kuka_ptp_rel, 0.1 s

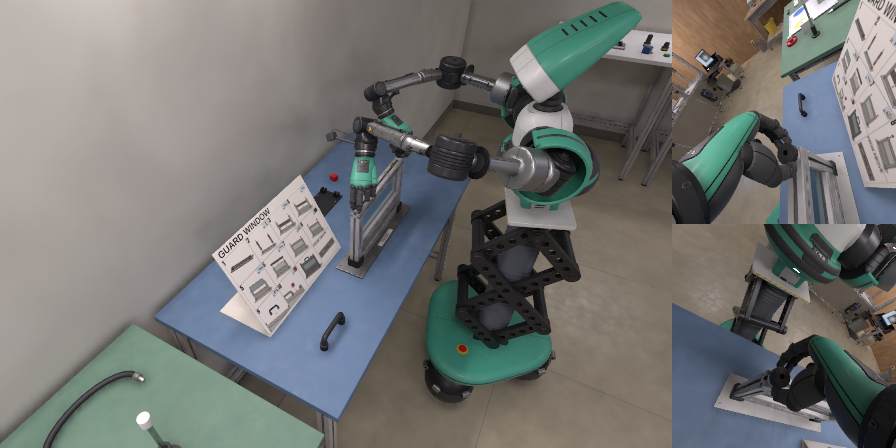R joints 100 30 -93 80 130 -100 -103, 437 -81 1027, 0 0 -100, -91 41 0, 27, tips 15 26 124, 24 68 125, 6 68 125, -10 40 65, -21 39 59. L joints 118 32 -117 87 90 -108 145, 520 237 1026, 0 0 -100, 13 -99 0, 27, tips 15 -26 124, 24 -67 125, 6 -68 125, -10 -41 64, -21 -39 57. Torso joints 277. Base. Camera 330 1205 1791, 19 -73 -65, -97 -25 -1

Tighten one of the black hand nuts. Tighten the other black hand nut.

R: PTP_REL {A1 -0.11, A2 0.94, A3 0.14, A4 0.81, A5 0.18, A6 1.50, A7 2.18}
R: GRIP(10.7)
R: SET_thumb({thumb_x 0.1, thumb_y 1.3, thumb_z -0.1})
R: SET_index({index_x -0.4, index_y -1.7, index_z -0.3})
R: SET_middle({middle_x -0.5, middle_y -1.2, middle_z -0.2})
R: SET_ring({ring_x 0.0, ring_y 0.0, ring_z -1.3})
R: SET_little({little_x 0.9, little_y 0.0, little_z -1.9})
L: PTP_REL {A1 0.39, A2 0.64, A3 -0.09, A4 1.42, A5 -1.17, A6 0.84, A7 -1.87}
L: GRIP(10.8)
L: SET_index({index_x -0.3, index_y 0.9, index_z -0.2})
L: SET_ring({ring_x 0.0, ring_y 0.0, ring_z -1.3})
